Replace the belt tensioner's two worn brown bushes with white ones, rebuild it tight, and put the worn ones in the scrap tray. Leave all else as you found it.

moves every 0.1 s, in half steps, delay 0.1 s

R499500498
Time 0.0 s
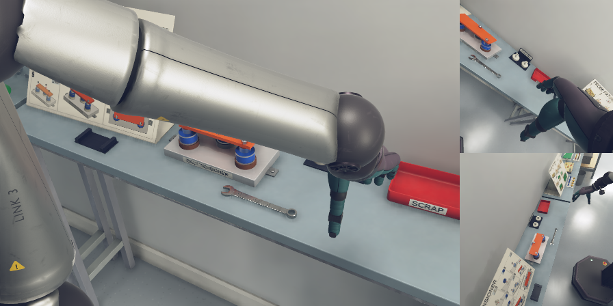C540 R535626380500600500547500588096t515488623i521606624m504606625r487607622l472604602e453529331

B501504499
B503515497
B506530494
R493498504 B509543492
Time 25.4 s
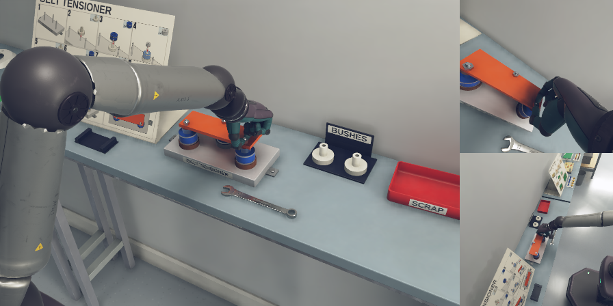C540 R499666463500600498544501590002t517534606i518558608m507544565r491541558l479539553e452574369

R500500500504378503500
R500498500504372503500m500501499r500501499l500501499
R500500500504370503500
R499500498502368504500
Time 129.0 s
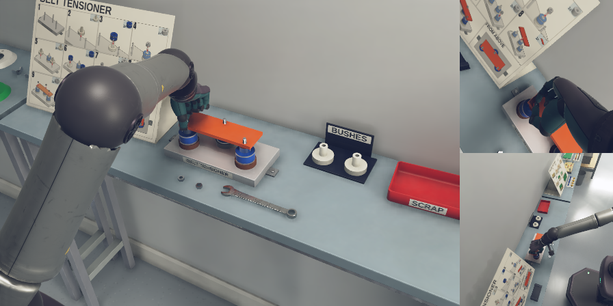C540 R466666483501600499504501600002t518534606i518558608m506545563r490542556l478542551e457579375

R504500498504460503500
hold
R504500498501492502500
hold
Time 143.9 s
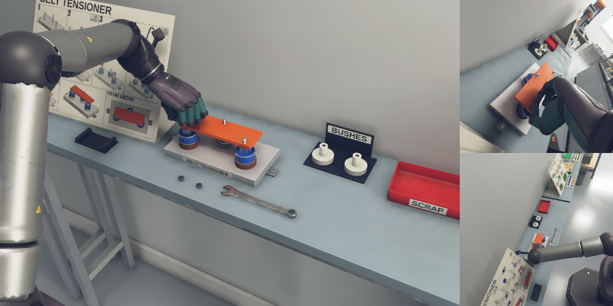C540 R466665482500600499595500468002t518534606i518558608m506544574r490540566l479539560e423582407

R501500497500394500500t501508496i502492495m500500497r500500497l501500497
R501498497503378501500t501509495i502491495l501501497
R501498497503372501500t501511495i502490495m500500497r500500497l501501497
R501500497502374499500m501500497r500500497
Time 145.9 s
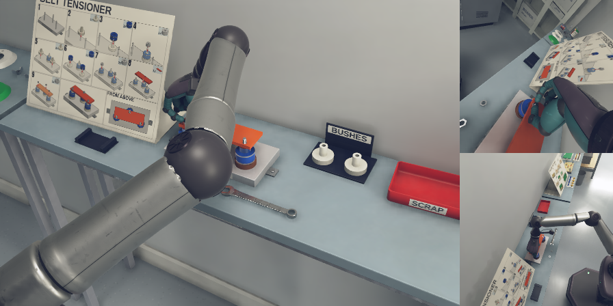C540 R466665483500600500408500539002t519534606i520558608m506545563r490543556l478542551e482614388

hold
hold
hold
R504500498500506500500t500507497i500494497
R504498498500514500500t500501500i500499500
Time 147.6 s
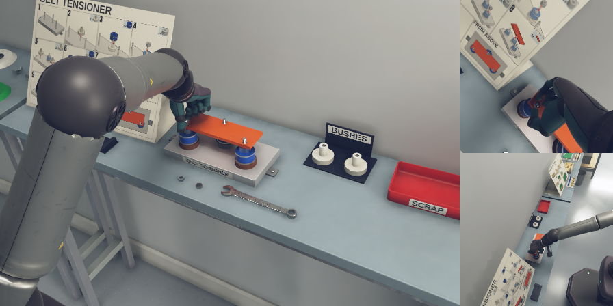C540 R466666482499600498537503593009t518530607i518564608m506543574r490541564l478540557e441572380

R503488496503622496500r500500501l500500502e393492564
R502490499502628495500e419510573
R500492500500634496500e443526585
R499494498500638496500l501500501
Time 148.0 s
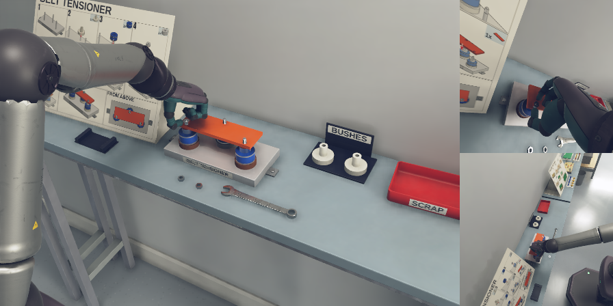C540 R467665482498600499587502550009t518530607i518564608m506543574r490541566l478540559e427572391

R497496499500634496500
R496500497498620496500
R494502497498598496500
R495502496497564499500
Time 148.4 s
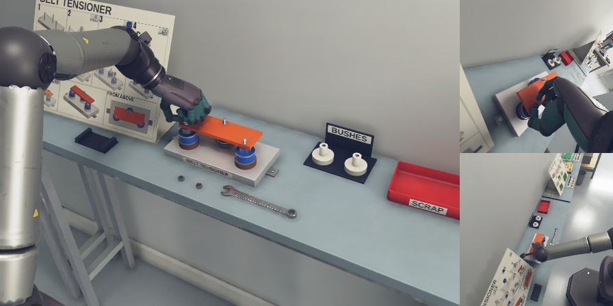C540 R467665482499600501598501481009t518530607i518564608m506543574r490540566l479539559e423580405

hold
hold
hold
hold
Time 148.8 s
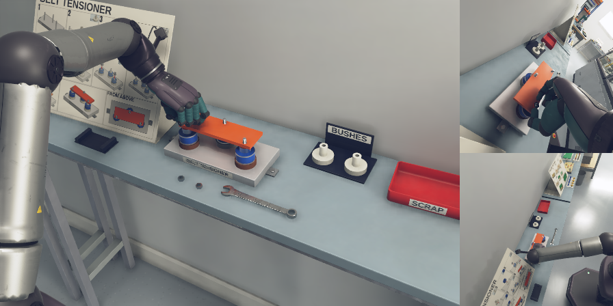C540 R466665482499600500592501462009t518530607i518564608m506543574r490540566l479539559e423583408

R499500498500498500500t500502500i500498500
R499498498500496500500t500505500i501495500
R499498498500492500500
R501498497500488500500i501495500
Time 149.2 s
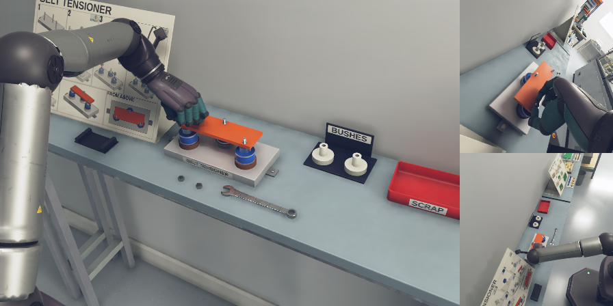C540 R466665482499600500593500463003t518533607i518560608m506543574r490540566l479539559e423583408

R501498497500470500500t500502500i500495500
R503498496500446500500i499500500
R502498499502418499500t500501498i500497498m500500499
R503500496502394499500t501505496i502493495m500500497r500500497l500500498e516452419
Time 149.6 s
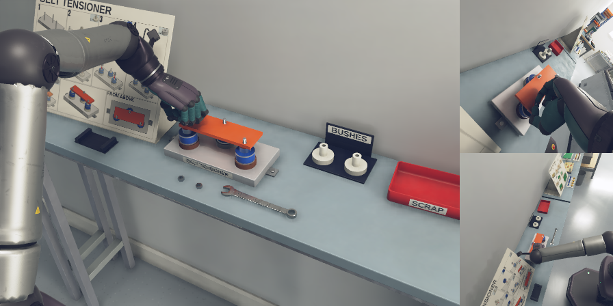C540 R466665482499600500599501487002t518534607i518559608m507543574r490540566l479539559e423579403

R503500496502378499500t501509494i502489494
R501498497500372500500i502491495m500500497r500500497l501500497
R501498497500374500500t501511495i502489495m500500497r500500497
R501500497502378499500m500500497l501500498
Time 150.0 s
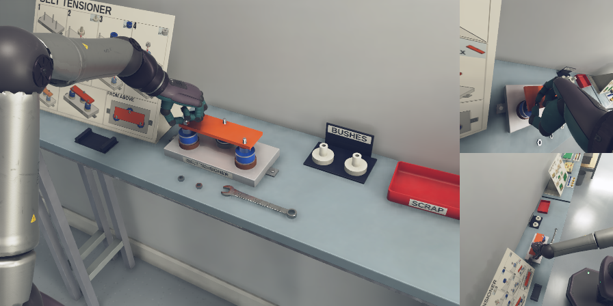C540 R466665483499600499586501552002t518534606i519558607m507543570r490540562l479540556e428572389

R501500497502382499500m500500497r500500497l500500498
R503502496502384499500m500500497l500500498e621518433
R503502496503384501500m500500497r500500497l500500498
R504502498503382501500
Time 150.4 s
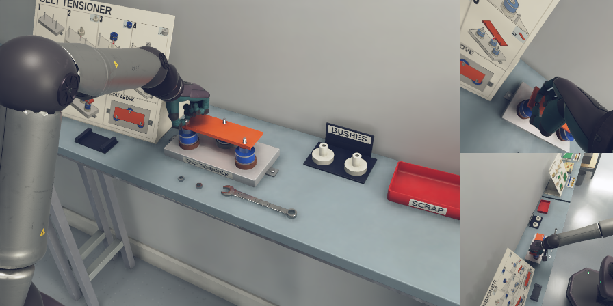C540 R466665483500600498544502590002t517534606i519558607m507543567r491540559l479540554e438572382

R504500498504378503500t502510495m500500497r500501498l500501498
R504498500504374503500
R504498500504370503500
R504498500504368503500m500502499r499501499l500501499
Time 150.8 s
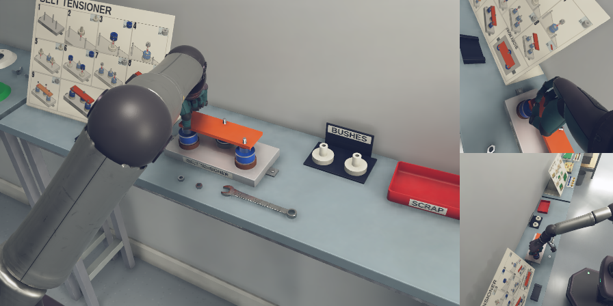C540 R466665483501600498479502598002t517534606i519558608m507543563r491541557l479541552e465585374

R503498501502370504500e587646558
R502500499502380504500
R502500499500396504500r500502499
R502500499499418503500
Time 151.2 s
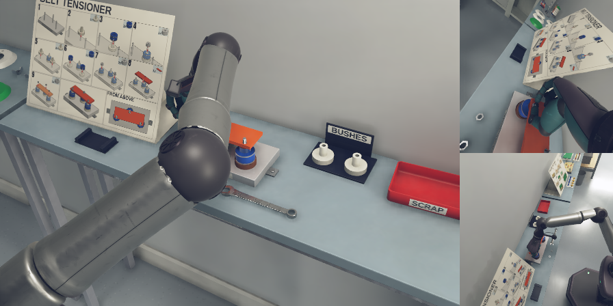C540 R466665483501600500421501561003t519534607i519557608m507545563r490542556l478541551e482607380

R502500499499440503500
hold
R504502498
hold
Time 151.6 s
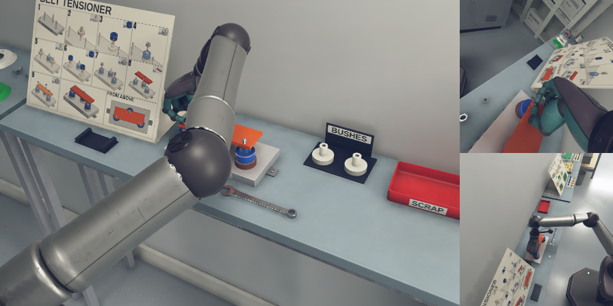C540 R466665483500600500406500533003t519534607i519557608m507545563r490543556l478541551e482615390

hold
hold
R504500498500506500500t500507497i501494497
R504498498500514500500t500501500i500499500
R504496498500538500500t500498500i500502500
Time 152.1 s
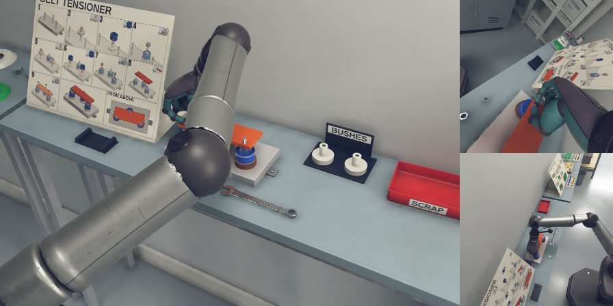C540 R466665483500600500406500533003t519534607i519557608m507545563r490543556l478541551e481615390

R504494498498564501500t500496500i499504500
R503494496498592501500t500494501i499505500e497434418
R502496495500614500500t500497500i500505500m500500501r500499501l500500501
R500498496500628500500t499499500i499503500m500499505r500498504l500500503
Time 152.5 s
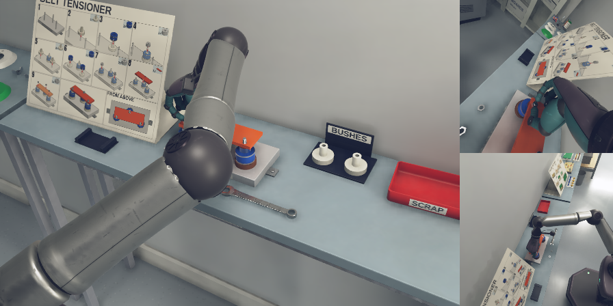C540 R467664484500600499419500558008t519530607i519561608m507545563r490543556l478541551e482609383

R499500494502636499500m500498507r500499503l500499503
R499500494502636499500t499501500m500498508r500498506l501498505
R501500493502634499500m500500506r500500504l501498504
R502498495504628500500r500500504l500500503
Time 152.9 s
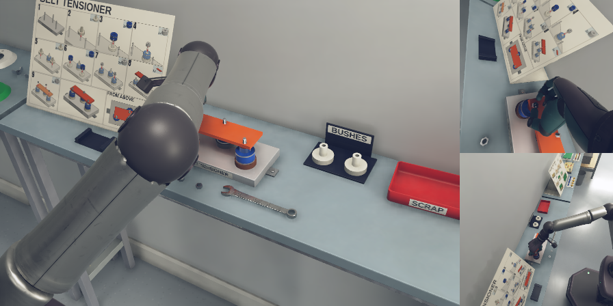C540 R467665483500600498477502597009t518529607i518564608m507543570r490541560l478540555e470589373

R503494496504624498500m500501502r500500502l500500502e317412552
R503488496505620497500r500500502l500500502
R503486496505620497500
R501488497503622496500r500500502
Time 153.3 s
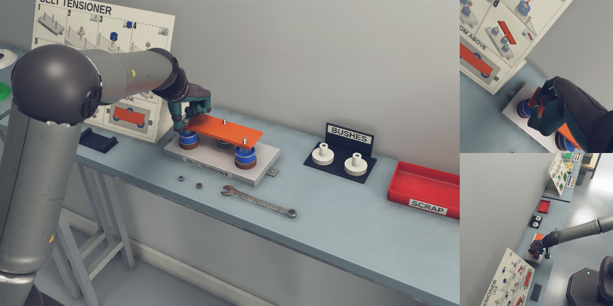C540 R466666482499600498544503590009t518530607i518564608m507544574r490541564l478539559e442573380

R501488497503628496500r500499501
R501492497500634496500e445526584
R499494498500638496500e464542594
R499496498500636496500
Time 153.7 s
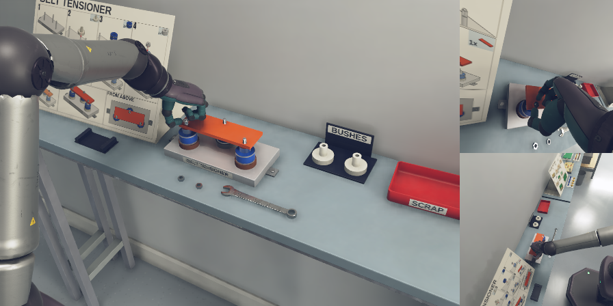C540 R467665482498600500591502542009t518530607i518564608m507544574r490540566l478539559e426572391

R496500497498622496500
R495502498498598496500
R494502497497564499500
R496502497
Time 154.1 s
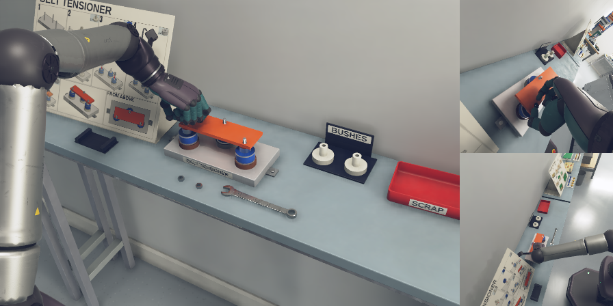C540 R467665482499600501597501475009t518530607i518564608m507544574r490540566l478539559e423580405

hold
hold
hold
R501498497500498500500t499502500i500497500
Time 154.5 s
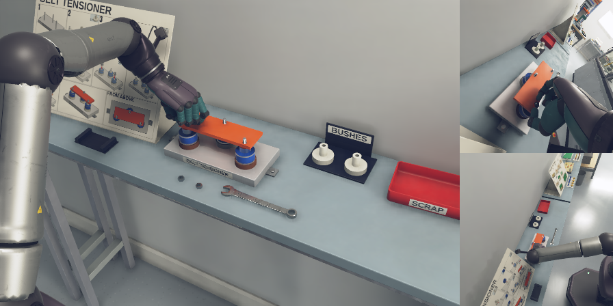C540 R466665482500600500592500461009t518530607i518564608m507544574r490540566l478539559e423583409

R501498497500496500500t500505500i501495500
R501498497500492500500i501495500
R501498497500486500500i500495500
R501498497500468500500i500495500
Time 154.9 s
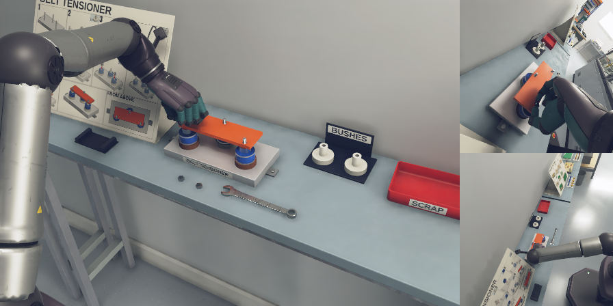C540 R466665482500600500593500463003t518534607i519560608m507544574r490540566l478539559e423582408

R501498497502446499500t500499498i500497498
R501500497502418499500t500504497i501494496m500500498r500500498l501500498
R501500497500394500500t501508495i502491494m500500497r500500497
R501498497500378500500m500500497r500500497l501500497e525452412
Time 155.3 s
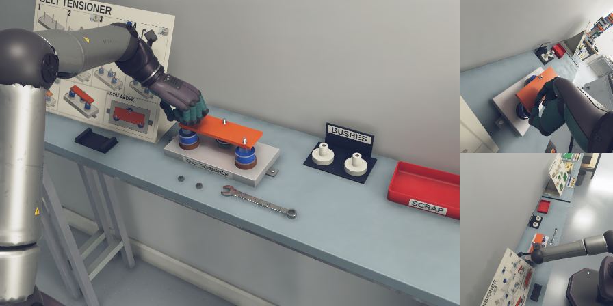C540 R467665482500600500600500494003t518533606i518558608m507544573r490540565l479539558e423576400

R501498497500372500500t501511495i502489495m500500497r500500497
R501500497502374499500m500500497r500500497l500500498
R501500497502378499500m500500497r500500497l500500498
R501502497502382499500i502489494m500500497r500500497l500500498
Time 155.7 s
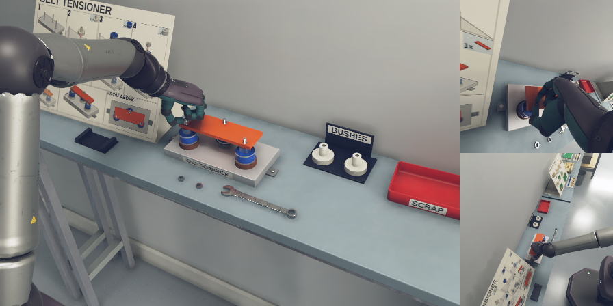C540 R467665483499600499586501552002t518534606i518558608m507544569r490540561l479539556e428572389

R501502497502384499500e619518434
R503504496502384499500m500500497r500501497l500501498
R504502498503382501500
R504500498504378503500m500500497l500501498
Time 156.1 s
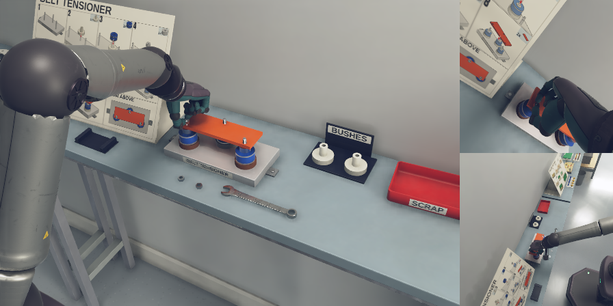C540 R466665483500600498537502593002t517534606i518558608m507544566r491540558l479540553e444573379

R504500498504372503500m500501498r499501499
R504498500504370503500
R503498501504368503500
R503500501502372504500r500502499l500501499e588646559
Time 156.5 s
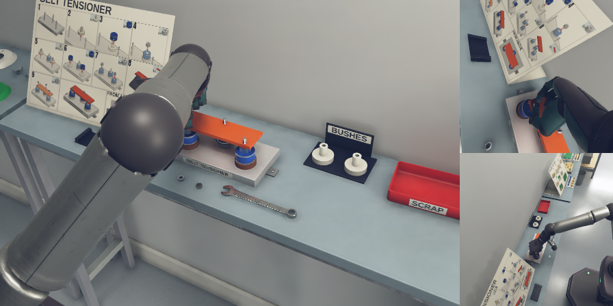C540 R466665483501600498470502595003t518534606i518558608m507545563r490541557l478541552e471590373

R502500499502380504500
R502500499500394504500
R502502499499416503500
R502502499499440503500
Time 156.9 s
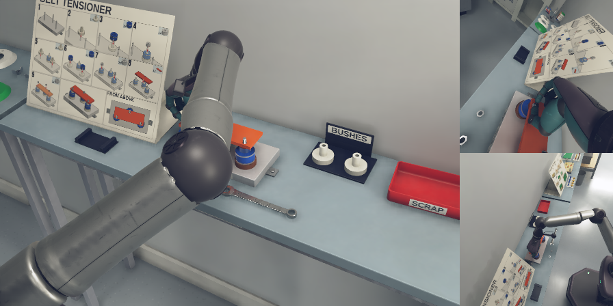C540 R466665483501600500417500556003t519534607i518557608m507545563r490543556l478542551e482610383

hold
R504502498
hold
hold
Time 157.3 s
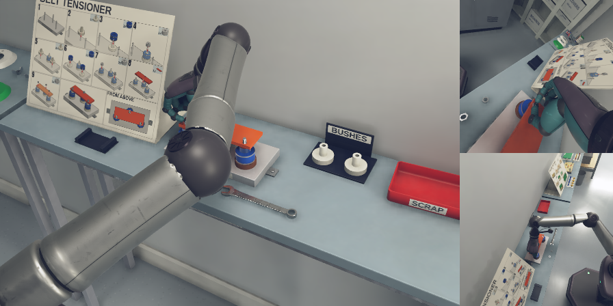C540 R466665483500600500405500533003t519534607i518557608m507545563r490543556l478542551e481615391

hold
R504500498500506500500t499507497i501493497
R504498498500514500500t500501499i500499499
R504496498500538500500t500498500i500502500
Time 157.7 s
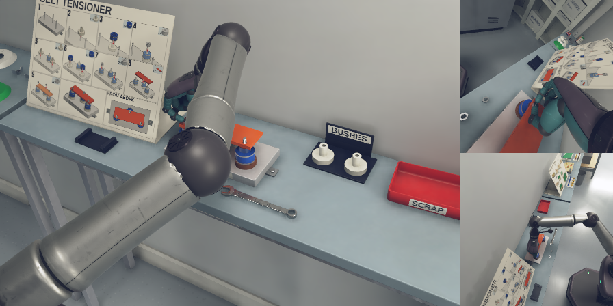C540 R466665483500600500406500533003t519534607i518557608m507545563r490543556l478542551e481615390

R504494498500564500500t500496500i499504500
R503494496500592500500t500494502i499505500
R502496495500614500500t500497500i499505500m500500501r500499501l500500501e477408410
R502498495500628500500t499500500m500499505r500498504l500498504
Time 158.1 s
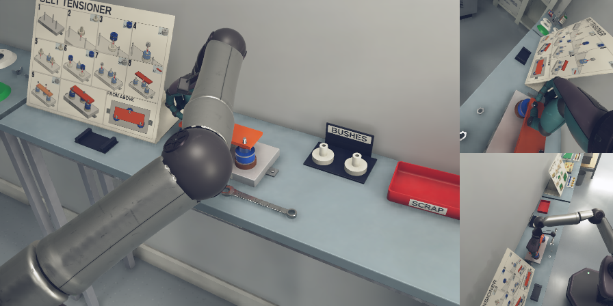C540 R467664483501600499429501570010t519529607i518563608m507545563r490543556l478542551e481605379

R500500496501636502500t499501499m500499506l500499503
R500502496503636501500m500500506r500499506l501498505
R499502494502634499500m499500506r500499505l501500503
R502498495504628498500m499499505r500499504l500500503
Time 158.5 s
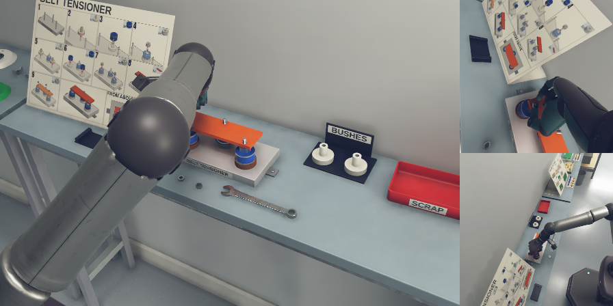C540 R466665483500600498495502600010t518530606i517564608m507544571r490541563l478540556e463583374

R502492495504624498500r500500502l500500502
R503488496504620498500r500500502e333442557
R503486496505620497500r500500502l501500501e364468559
R503488496503622496500l501500501
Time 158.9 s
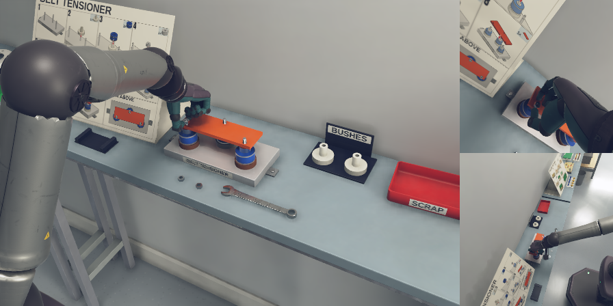C540 R466665482498600498558503582009t518530606i517565608m506543573r490540565l478540558e436571382

R503488496503628496500
R501492497502634495500l500499501
R499494498500638496500
R497496499500636496500
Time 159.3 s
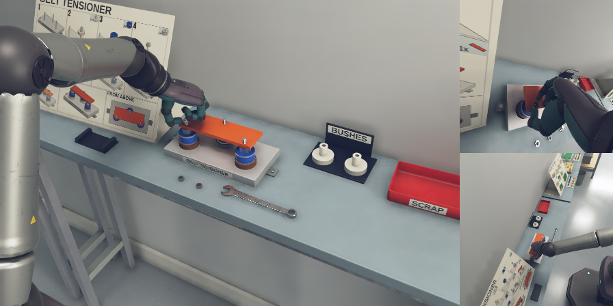C540 R467665482498600500594502533009t518530606i517565608m506543573r490540566l479539559e427572390

R496500497498622496500
R496502497498598496500
R496502497496564497500
hold
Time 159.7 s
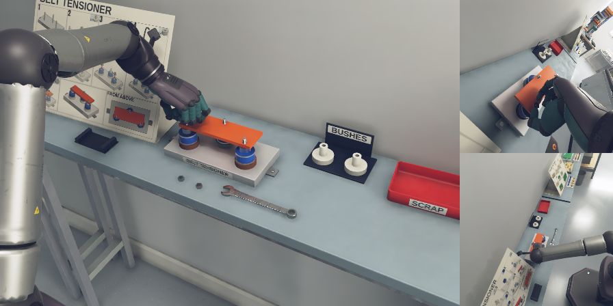C540 R466665482500600501594500467009t518530606i517565608m506543573r490540566l479539559e422582407

R498500496
R500500496500504500500
Re509504500
hold
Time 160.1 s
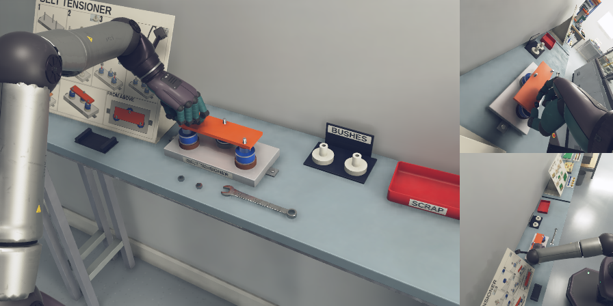C540 R466665482500600500592500461009t518530606i517565608m506543573r490540566l479539559e422583409

R501498497
hold
Rt499502500i500497500
R501498497500498500500t500505500i501495500
R501498497500496500500t500505500i501494500
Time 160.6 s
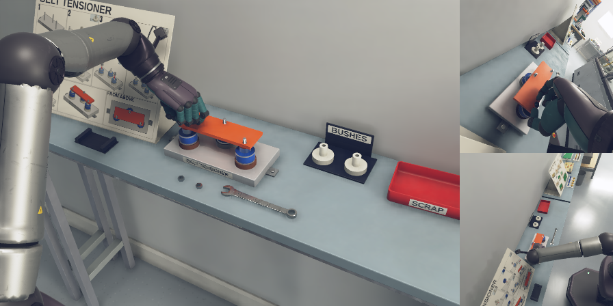C540 R466665482500600500592500461008t518531606i518563608m506543573r490540566l479539559e423583408

R501498497500494500500i501494499
R501498497500490500500i501494500
R501498497500476500500t500499499i500497498
R501500497501454502500t500503497i501494496m500501498r500500497l500501498
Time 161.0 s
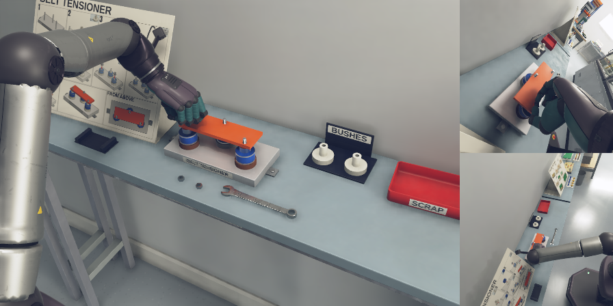C540 R466665482500600500593500464002t518534607i519558609m506543573r490540566l479539559e423583408

R501500497501426502500t501508495i502491494m501500497l501500497
R501498497501400502500m500500497r500500497l501501497
R501498497500382500500t501511495i502489495m500500497r500500497l501501498
R502498499502374499500m500500497r500500497l501500498
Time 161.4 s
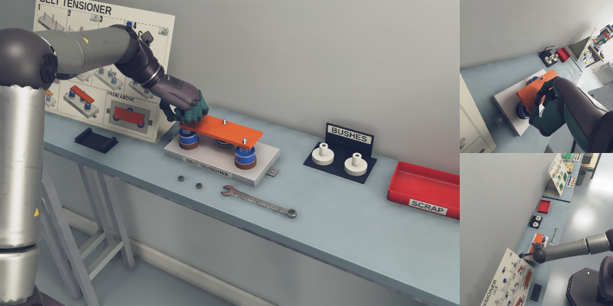C540 R466665482499600500600501505002t518534606i520558608m506543570r490540563l479540556e425575397

R502500499502374499500m500500497r500500497l500500498
R499500498502378499500m500500497r500500497l500500498
R499502498502382499500e581494432
R499502498502384499500m500500497r500501497l500501498
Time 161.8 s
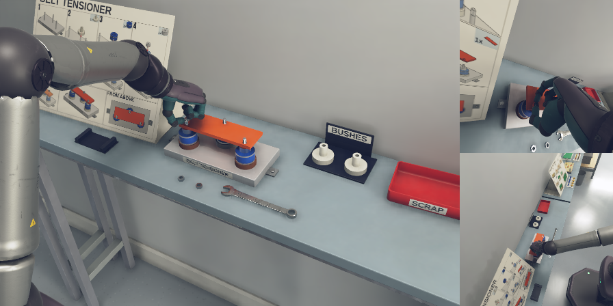C540 R467665482499600499579501562001t517534606i521557608m506543567r490540560l479540554e429571387

R500504500500384500500
R500504500501382502500
R500502500501378502500t502510495m500501498r499501499l500501499
R502500499504374503500e690630457
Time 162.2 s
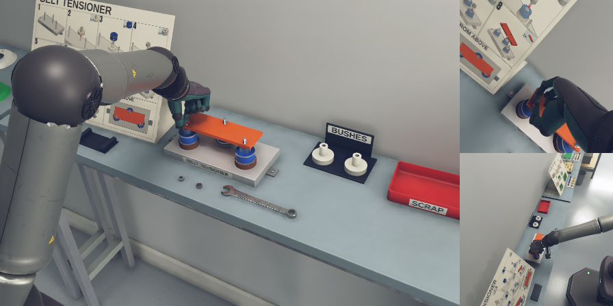C540 R467665483501600498518502598001t517534606i521557608m506544564r490541557l479541552e456578375

R503500501504372503500
R503500501502370504500t503510496i499489494m500501500r500502499l500500499
R503500501502370504500
R500502500500378504500
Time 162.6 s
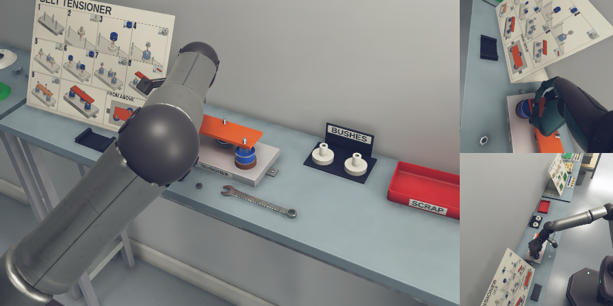C540 R466665483501600499458501591002t518534606i520557608m506545563r490542556l478542551e475595374

R499502498500390504500
R501504497499410503500
R501504497499432503500
R501504497498458501500
